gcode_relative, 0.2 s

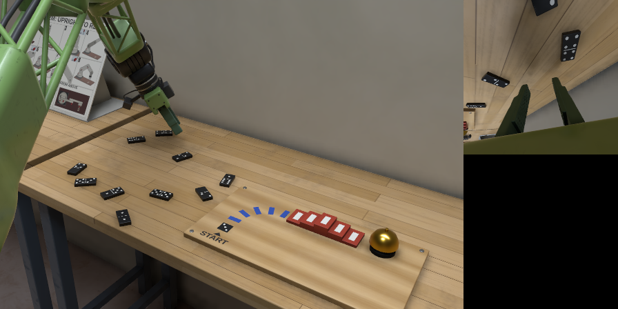R 1115 -29 43, 14 -47 -87, 96 29 0, 42. Base. Camera -51 -256 579, 89 6 -46, 8 -100 2

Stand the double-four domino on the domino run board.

G91 G1 X0.6 Y1.0 Z0.4
